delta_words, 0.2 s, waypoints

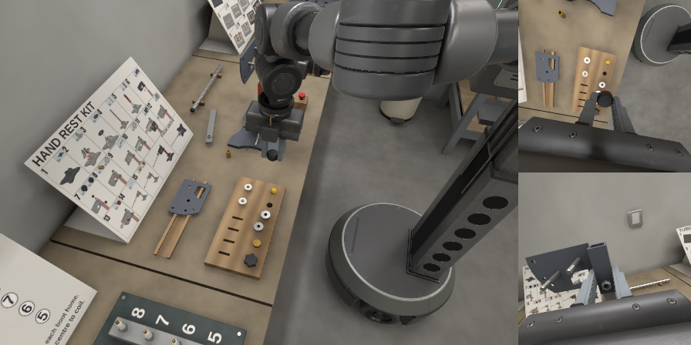R 26 470 809, -94 0 34, 34 0 94, 27. L 36 543 510, 0 100 0, 96 0 -28, 27. Base. Camera 771, 1 77 64, 100 -1 0

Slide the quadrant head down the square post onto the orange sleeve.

R right 1 down 13 tipaway 0 close 27 L right 1 tipaway 0 close 14 B500500500
